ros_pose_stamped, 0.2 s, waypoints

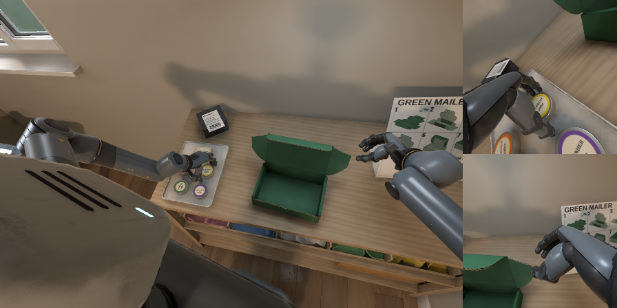R 613 -204 1009, 4 61 -79, 99 -11 -3, 29, tips 16 24 124, 26 69 125, 6 70 125, -13 40 66. L 462 321 803, -1 -4 -100, -100 9 0, 78, tips 17 1 123, 28 -94 125, 6 -94 125, -13 -40 67. Base. Camera 112 -113 1649, 45 36 -82, 44 -89 -15
right_pose: {position: {x: 0.6129, y: -0.2037, z: 1.0089}, orientation: {x: -0.708, y: -0.628, z: -0.229, w: 0.227}}
right_gripper: {position: 0.0291}
right_thumb: {thumb_x: 0.0165, thumb_y: 0.0240, thumb_z: 0.1239}
right_index: {index_x: 0.0256, index_y: 0.0694, index_z: 0.1247}
right_middle: {middle_x: 0.0056, middle_y: 0.0696, middle_z: 0.1245}
right_ring: {ring_x: -0.0131, ring_y: 0.0401, ring_z: 0.0665}
left_pose: {position: {x: 0.4619, y: 0.3215, z: 0.8033}, orientation: {x: 0.674, y: -0.739, z: 0.011, w: 0.015}}
left_gripper: {position: 0.0782}
left_thumb: {thumb_x: 0.0169, thumb_y: 0.0008, thumb_z: 0.1233}
left_index: {index_x: 0.0279, index_y: -0.0936, index_z: 0.1246}
left_middle: {middle_x: 0.0056, middle_y: -0.0941, middle_z: 0.1246}
left_ring: {ring_x: -0.0131, ring_y: -0.0403, ring_z: 0.0668}
base: {forward: 0.0000, left: 0.0000, turn_left: 0.000}

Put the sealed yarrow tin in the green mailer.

right_pose: {position: {x: 0.6128, y: -0.2050, z: 1.0080}, orientation: {x: -0.707, y: -0.629, z: -0.229, w: 0.227}}
right_gripper: {position: 0.0293}
right_thumb: {thumb_x: 0.0165, thumb_y: 0.0237, thumb_z: 0.1239}
right_index: {index_x: 0.0253, index_y: 0.0696, index_z: 0.1247}
right_middle: {middle_x: 0.0056, middle_y: 0.0698, middle_z: 0.1246}
right_ring: {ring_x: -0.0132, ring_y: 0.0402, ring_z: 0.0663}
left_pose: {position: {x: 0.4616, y: 0.3214, z: 0.8050}, orientation: {x: 0.671, y: -0.741, z: 0.008, w: 0.009}}
left_gripper: {position: 0.0776}
left_thumb: {thumb_x: 0.0170, thumb_y: 0.0008, thumb_z: 0.1233}
left_index: {index_x: 0.0275, index_y: -0.0938, index_z: 0.1245}
left_middle: {middle_x: 0.0056, middle_y: -0.0943, middle_z: 0.1246}
left_ring: {ring_x: -0.0132, ring_y: -0.0402, ring_z: 0.0660}
base: {forward: -0.0001, left: 0.0000, turn_left: -0.001}
